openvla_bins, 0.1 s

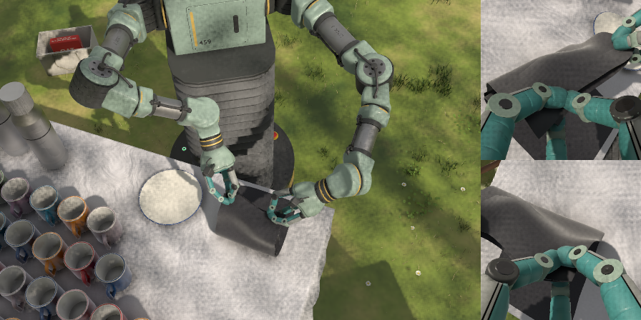R -33 102 1314, 26 91 31, -74 -2 67, 0, tips 0 -7 146, 7 -1 147, -8 4 149. L 86 143 1289, -76 41 50, -59 -76 -27, 1, tips 0 9 143, 8 4 141, -3 -8 143. Camera 1278, -5 -56 -83

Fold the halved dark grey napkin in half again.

130 126 134 128 122 128 79 128 128 128 128 128 128 128 128 128 130 125 134 123 135 132 38 128 128 128 128 128 128 128 128 128
